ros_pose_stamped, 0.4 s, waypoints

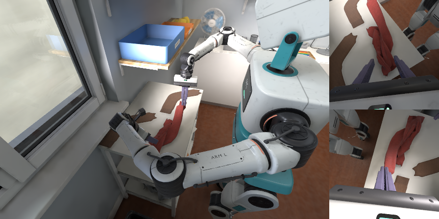R 414 -171 924, -3 22 -98, 99 15 0, 2. L 518 109 886, -20 -49 -85, -93 37 0, 70. Base. Camera 254 578 1545, 27 -70 -66, -94 -34 -2
right_pose: {position: {x: 0.4141, y: -0.1711, z: 0.9237}, orientation: {x: -0.648, y: -0.754, z: -0.073, w: 0.083}}
right_gripper: {position: 0.0020}
left_pose: {position: {x: 0.5185, y: 0.1086, z: 0.8855}, orientation: {x: 0.539, y: -0.796, z: 0.154, w: 0.229}}
left_gripper: {position: 0.0702}
base: {forward: 0.0000, left: 0.0000, turn_left: 0.000}

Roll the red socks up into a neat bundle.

right_pose: {position: {x: 0.4087, y: -0.1736, z: 0.9307}, orientation: {x: -0.648, y: -0.754, z: -0.067, w: 0.080}}
right_gripper: {position: 0.0054}
left_pose: {position: {x: 0.5186, y: 0.1087, z: 0.8854}, orientation: {x: 0.539, y: -0.796, z: 0.154, w: 0.229}}
